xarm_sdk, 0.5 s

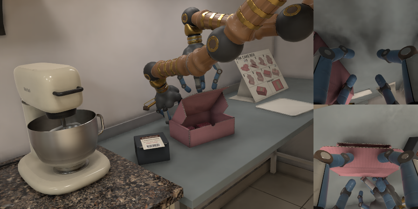R 653 66 1086, -14 3 -99, 83 54 -10, 84, tips 0 -52 180, 52 0 179, 0 52 179, -51 0 179. L 821 44 916, 3 -49 -87, 94 31 -15, 79, tips 0 50 179, 49 0 179, -1 -49 179, -49 0 179. Base. Camera -85 955 1351, 73 -63 -27, -67 -74 -8
right.set_servo_cartesian([652.6, 65.5, 1086.0, -174.1, -5.6, 122.4])
right.set_gripper_position(365)
right.move_thumb(0.0, -51.8, 179.6)
right.move_index(51.6, -0.3, 178.6)
right.move_middle(-0.2, 51.6, 178.9)
right.move_ring(-51.2, -0.4, 179.2)
left.set_servo_cartesian([821.2, 43.6, 916.3, -170.4, 28.1, 112.8])
left.set_gripper_position(343)
left.move_thumb(0.0, 49.5, 178.7)
left.move_index(49.3, 0.3, 178.8)
left.move_middle(-0.8, -48.8, 178.6)
left.move_ring(-49.3, 0.1, 178.5)
base.move(0.0, 0.0, 0.0)

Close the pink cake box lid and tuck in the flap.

right.set_servo_cartesian([642.9, 67.7, 1063.7, -174.0, -5.6, 122.8])
right.set_gripper_position(367)
right.move_thumb(0.0, -52.0, 179.2)
right.move_index(51.3, -0.3, 178.6)
right.move_middle(-0.2, 51.7, 178.9)
right.move_ring(-51.3, -0.4, 179.2)
left.set_servo_cartesian([821.3, 44.6, 916.5, -170.4, 28.3, 112.8])
left.set_gripper_position(351)
left.move_thumb(0.0, 49.4, 178.7)
left.move_middle(1.2, -51.0, 178.6)
left.move_ring(-48.9, 0.1, 178.5)
base.move(-0.2, 0.1, 0.0)
